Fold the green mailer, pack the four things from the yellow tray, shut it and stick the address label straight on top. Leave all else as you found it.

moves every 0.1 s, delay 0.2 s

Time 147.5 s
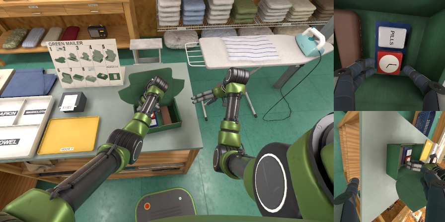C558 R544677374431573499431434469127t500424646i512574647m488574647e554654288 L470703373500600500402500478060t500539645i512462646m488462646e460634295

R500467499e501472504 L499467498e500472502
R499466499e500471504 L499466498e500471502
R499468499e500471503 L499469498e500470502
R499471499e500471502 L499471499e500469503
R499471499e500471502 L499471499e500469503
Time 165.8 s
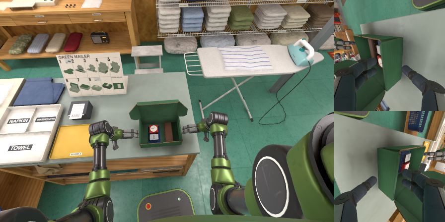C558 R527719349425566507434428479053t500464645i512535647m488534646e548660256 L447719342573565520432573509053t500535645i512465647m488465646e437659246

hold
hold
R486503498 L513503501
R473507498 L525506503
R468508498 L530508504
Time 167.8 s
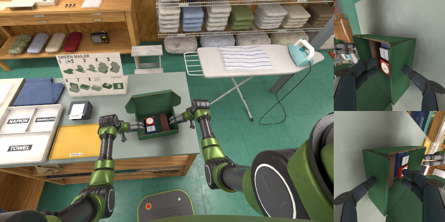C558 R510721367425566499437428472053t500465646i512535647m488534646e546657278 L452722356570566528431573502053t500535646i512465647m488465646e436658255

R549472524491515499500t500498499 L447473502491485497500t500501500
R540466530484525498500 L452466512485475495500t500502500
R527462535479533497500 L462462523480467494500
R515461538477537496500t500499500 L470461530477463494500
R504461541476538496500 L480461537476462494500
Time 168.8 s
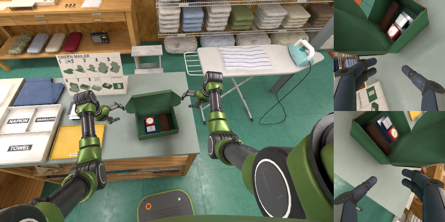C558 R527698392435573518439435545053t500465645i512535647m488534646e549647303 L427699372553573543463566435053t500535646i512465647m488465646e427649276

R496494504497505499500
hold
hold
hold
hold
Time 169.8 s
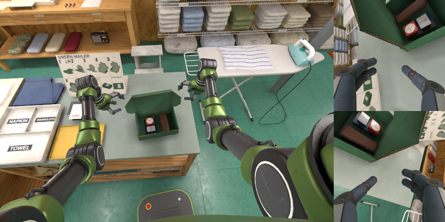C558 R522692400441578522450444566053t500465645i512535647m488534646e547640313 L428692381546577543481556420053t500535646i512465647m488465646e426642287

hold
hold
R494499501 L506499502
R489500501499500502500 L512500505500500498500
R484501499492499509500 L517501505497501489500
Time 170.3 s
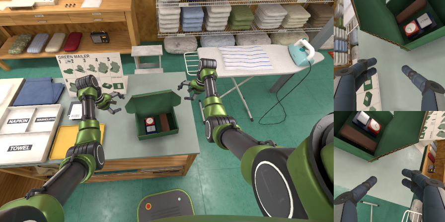C558 R522692401441578522450444566053t500465645i512535647m488534646e547639313 L428693382546577543481557420053t500535646i512465647m488465646e426641287

R484502497484497517500 L518502503493503478500
R484502493480498520500 L518502501490503473500
R482501491481501518500 L520502499489500476500
R479500488484503512500 L522501498490497482500
R478499487487504508500 L524500496492496488500
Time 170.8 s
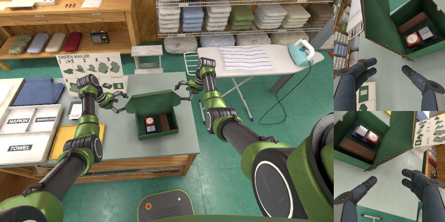C558 R516693401430571510457446572053t500465645i512535647m488534646e548632322 L434693384561570538489554417053t500535646i512465647m488465646e424636294

R477498487 L525499496495497493500
R476498488498501501500 L526498499499499498500
R475497491505498498500 L526497502503502504500
R475497493511495495500 L525495505508505509500
R475496495517495490500 L523495506512505516500
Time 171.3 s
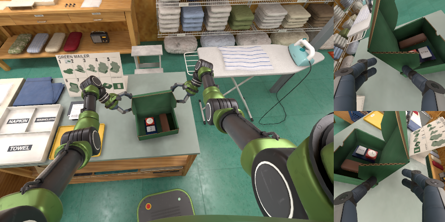C558 R507693396422563502465454582053t500464645i512535647m488534646e546628325 L444694383571562533501546411053t500536646i512465647m488465646e424633297

R476496495524498484500 L523495505515502524500
R478495494528501480500 L521495504517498529500t500499500
R483495494527502486500 L517495502518497524500
R489495495522501494500 L511495500518498514500
R495497497514500500500 L506497499513500506500
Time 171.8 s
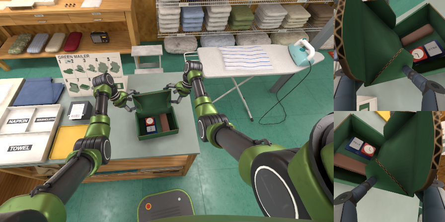C558 R497693395435574518452442566054t500464645i512535647m488534646e538643308 L453693386553573542483558421054t500536645i512465647m488465646e435642288

hold
Rt500503500 Lt500497500
R499499500
hold
Rt500503500 Lt500497499i500501499
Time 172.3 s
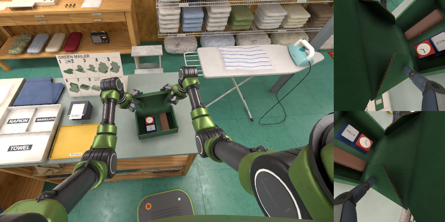C558 R496692395437572530451434556055t500463646i512535647m488534646e538646303 L455692387547571552478567429055t500537646i512465647m488465646e437646283

Rt500504500
R500499496503499502500 L500500496504501499500t500497499
R501501491507496505500 L501501491509504498500t500497500i500501500
R503503483511492509500t500504500i500499500 L501502483514508497500
R506505476515488512500 L503505476519512495500t500497500
R507508471517484514500 L503508471522516494500t500497500
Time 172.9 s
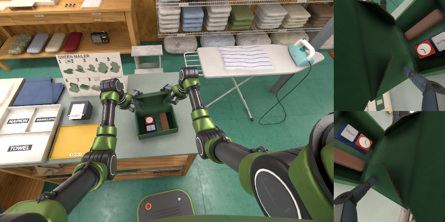C558 R496692394435570531451431554054t500464646i512535647m488534646e539647301 L455692385548569554478569431053t500536645i512465646m488465646e437647281

R508511469519480515500 L503511469523519494500
R508514470520477515500i500497499 L503514469524522495500i500502500
R509517471520475513500t500502499 L503517470524525496500
R510519474520474511500t500501499i500496499 L501519472523526498500t500499500i500503500
R511520476519474508500 L499521474521525500500
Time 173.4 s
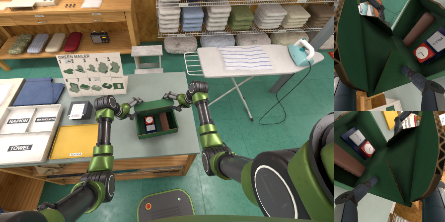C558 R498695384417549527457413525053t500466646i512536647m488534646e544654287 L457695376565549558471587460052t500534645i512464647m488465646e436655264

R514521480518477506500i500495499 L496521476519523502500t500500501
R516520483518481504500t500501500 L492521479518519504500i500504500
R518519487517485503500t500501500 L489520481517515505500t500501500
R518518490516488502500i500495499 L487518483516512505500
R515514493513491501500t500501500 L488513487513508504500i500504499
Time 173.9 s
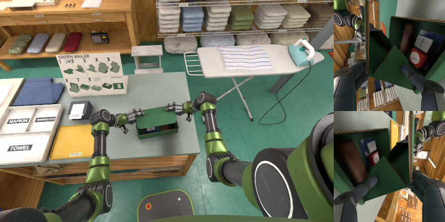C558 R502703375406534508465407488053t500465645i512536646m488534646e548656282 L457703365583534544464593497053t500535646i512464647m488465646e434657257

R510508496509495500500i500496500 L492508492508505503500t500499500i500504499
Rt500500501 Li500504499
Lt500498500
hold
Ri500498500
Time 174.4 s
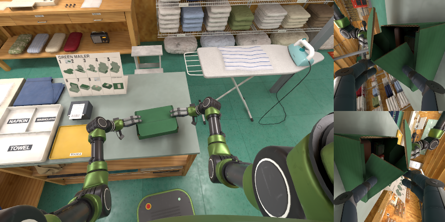C558 R507708372405532502469410469052t500465645i512533646m488534646e549656281 L453708361586531540460590516053t500536646i512466647m488465646e434658254

Li500502500
Rt500500499
R500499498i500499500 L501499498
R500498498 L501498497
hold
Lt500498499i500501499
R500499498i500500501
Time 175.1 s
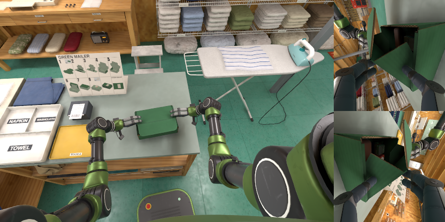C558 R508708372405532502469410469053t500464645i512533647m488534646e549656280 L453708361586531540460590516052t500536646i512467647m488465646e434658254

L501499499
Rt500501500 Lt500499500i500501500
Ri500500499
Ri500500499
R501497498t500503500i500499499m500498500 L500500499t500504500i500496500m500496500
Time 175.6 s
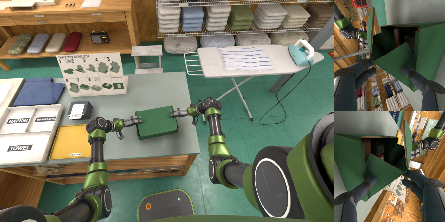C558 R508708372405532502469410469053t500464645i512534647m488534646e549657280 L453708361586531540460590516052t500535645i512466646m488465646e434658253

R513484498499501500500t500506499i500494499m500496499 L499501500t500506500i500494500m500495500
R526469496498503499500t500512498i500489499m500491499 L497502501t500506500i500493500
R526456487494513496500t500517496i500486497m500487497 L497505501t500505500i500494500
R516452475489524493500t500497501i500503501m500502501 L498508500i500496501
R499455465485533491500t500492502 L500509499
R485461461483539489500 L500510498t500505501i500501501
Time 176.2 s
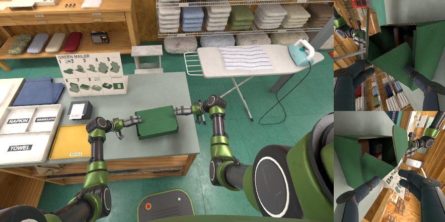C558 R514700371406534505466410472034t500475643i512525645m488526645e550657277 L452709361586531540460590517063t500540645i512459646m488461646e434658254

R471471463482541489500 L501509498t500508501i500503500
R461482468481542488500i500501500m500501500 Lt500510501i500504500
R452493473482541489500 Lt500512501i500506500
R446502477482540489500 Lt500515501i500507500
R441508480483539489500 Lt500516501i500508499
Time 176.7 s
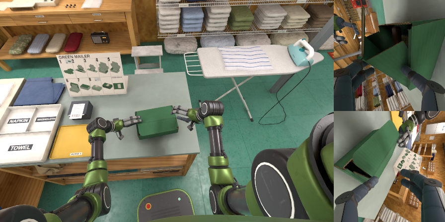C558 R508686359425553540449415516048t500467645i512532647m488532647e548660255 L452710363586531540460590517058t500533645i512455647m488461646e433657256

R441512483484537490500 Lt500518501i500508499
R456518491489526493500 Lt500520501i500508499
R475524499494515496500 Lt500521501
R490527506 Lt500523500
R497527510 Lt500524500i500506500
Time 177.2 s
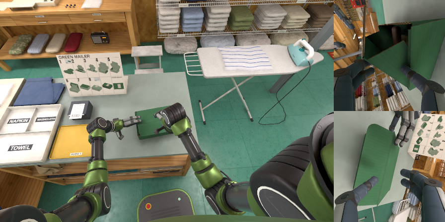C558 R485691351463573557459432561048t500467645i512532647m488532647e544660261 L452710362586531540459590517056t500533645i512459646m488461646e433657256

R499525512 Lt500525500
R498523515 Lt500526500
R497519517 Lt500527499
R497515517 Lt500528499i500498500
R498510513 Lt500529498i500496500
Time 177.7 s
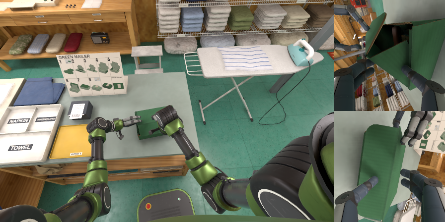C558 R483700355465574557460433563048t500467645i512532647m488532647e542660264 L452710363586531540459590517055t500535645i512464646m488461646e433657257

hold
Lt500530497i500497500
Rt500501501 Lt500531497
Lt500532497
Lt500532497
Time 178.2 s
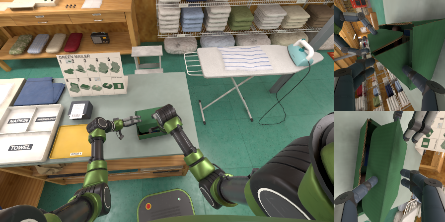C558 R482704359465575557460433563049t500466645i512532647m488532647e541659267 L452710363586531540459590518058t500537645i512461646m488461646e433657257

R500503504 Lt500532497
R500505506t500502500 Lt500533496
R500508505 Lt500534496
R501513501
R501516498 Lt500534496
R501518496t500502500 Lt500535496
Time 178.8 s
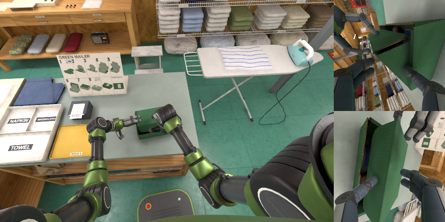C558 R482705360465575556460433563049t500466646i512532647m488532647e541659267 L452709363586531540459590518060t500538645i512461646m488461646e433657257

R501514497
R500509499
hold
hold
Lt500535495
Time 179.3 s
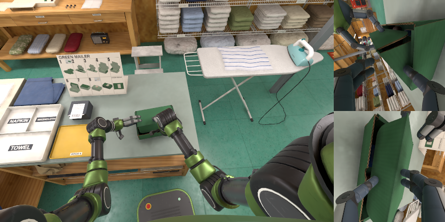C558 R483710358465574557460433563047t500468646i512532647m488532647e542660265 L452709363586531540459590518060t500538645i512461646m488461646e433657257

Rt500500499
R498501500498499499500t500499500
R493501494491498494500
R487502487483496489500
R488506485480494486500
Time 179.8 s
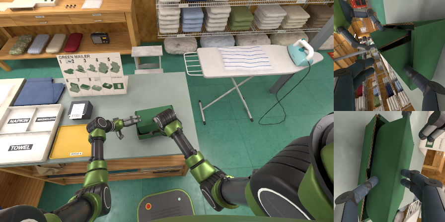C558 R483711358465575556460434563048t500467645i512532647m488532647e542660266 L452709363586531540459590518061t500539645i512461646m488461646e433657257

R494511487481494487500i500497499 L500510499
R499516491485494489500 L500504499
R501519494489496492500i500495499 L500497499
R502520496493497495500i500494499 L497489498
R501519497i500493499 L492483498
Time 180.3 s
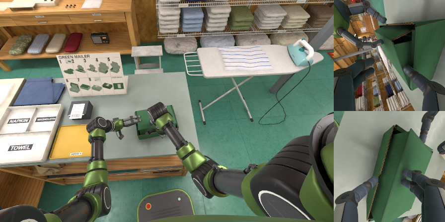C558 R481714352475590535446457573051t500467646i512536647m488533647e535657275 L452709363586531540460590517062t500540645i512461646m488461646e433657256

R500514499i500494499m500499500 L480475495t500525496
R500510499i500495500 L468469492500499499500t500515497
Rm500499500 L457468490500496498500t500486502
R501501498 L450473489499493496500t500474504
R501494498 L446481490499490495500t500475503
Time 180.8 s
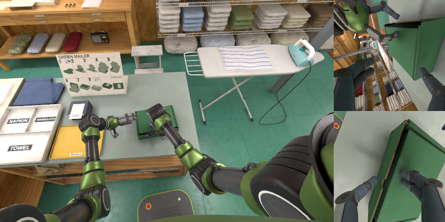C558 R481721350478593530444463574047t500467646i512530646m488532646e533657275 L446700360586531540460590516092t500570642i512461646m488461646e433658253

R500485499501500501500i500498500 L443485492498488495500t500485501
R500465499506500505500i500501500 L442489494498487495500t500493500
R501448500512503510500i500503500 L441490494498486494500
R504437506513515515500 L442491493498486494500
R506436513510529519500 L442492493498486494500t500499500
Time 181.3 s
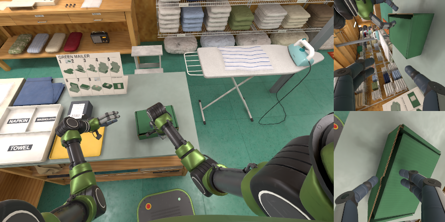C558 R481714350475591533445459572047t500467646i512529646m488531646e534657274 L423693357581527552464593508064t500542646i512461646m488461646e429658252

R507444522502542521500 L442493493498486494500
R507454529494549521500 L441494494498486494500
R506462533487552520500 L441495494498485494500
R506467534482552518500 L441495495498485494500
R507470533477550515500 L441495494498485494500
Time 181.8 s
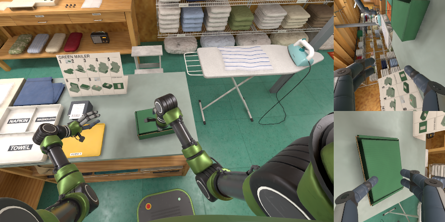C558 R483691359474582552495445584048t500467646i512531646m488531647e538658271 L398689356571522567472596499063t500541646i512461646m488461646e422656254

R508473532473547513500 L441495494498484494500
R508476532469543510500 L442495494498484494500
R508480532467541509500 L443496495497483493500
R508484533467541510500 L443497498497482493500
R509487533469542512500 L445500502497481492500
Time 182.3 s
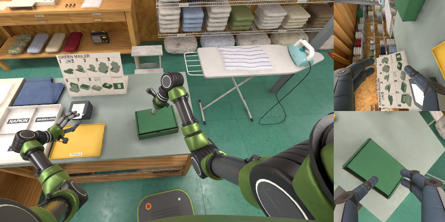C558 R486681371488594533560480577048t500467646i512531646m488531646e534653288 L374688354557518580482598491063t500541646i512461646m488461646e413653256

R509490532470543514500 L455507510497477491500
R510491530472541514500 L467512517497475490500
R508494521480530511500 L482512515497480492500
hold
L498502503
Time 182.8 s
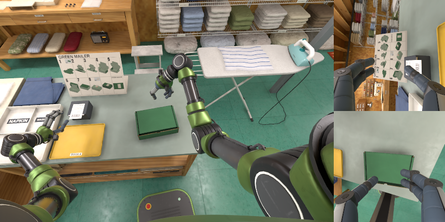C558 R489676384481598498593519531048t500467646i512531646m488531647e535644306 L354690358533516593498599484063t500541646i512461646m488461646e405650258

hold
hold
hold
hold
hold
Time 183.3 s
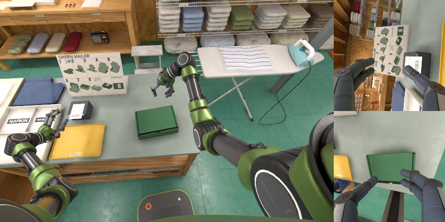C558 R489676385477597495595524521048t500467646i512531646m488531647e537642309 L352691359527516595502598483063t500541646i512461646m488461646e405650259

R503500499 L503499500
R503500499
hold
hold
hold
R501501499 L501500499
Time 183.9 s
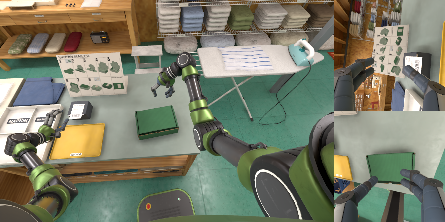C558 R489676385477597495595524521048t500467646i512531646m488531647e537642309 L352692360527516595502598483063t500541646i512461646m488461646e405650259

R501507499e500505502 L501506499e499506501
R501515499e500514502 L501514499e499515501
R502525499e500522502 L501524499e499523502
R501532499e500526501 L501532499e498526502
R501531499e500527502 L501531500e498526502
R501530499e500527502 L501530499e499527502
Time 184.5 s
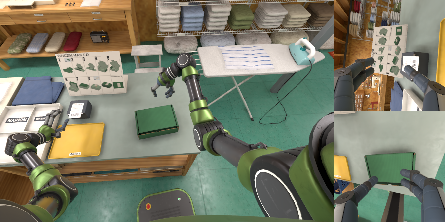C558 R489676386477597495595524521048t500467646i512531646m488531647e537642309 L352692360527516595502598483063t500541646i512461646m488461646e405650259

R501528499e500527502 L501527499e499527501
R502527499e500526502 L502526499e499527501
R502526499e500526502 L502525499e499527501
R502525499e500526502 L502524499e500527501
R501521499e499525503 L501520499e500527501
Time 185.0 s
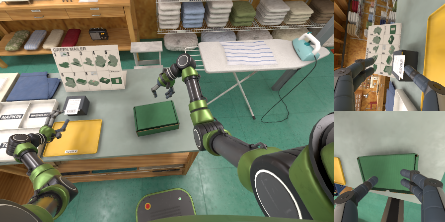C558 R489678386477597495595524521048t500467646i512531646m488531647e537642308 L352693360527516595502598483063t500541646i512461646m488461646e405650259

R501513499e499518503 L501513499e500520501
hold
hold
hold
hold
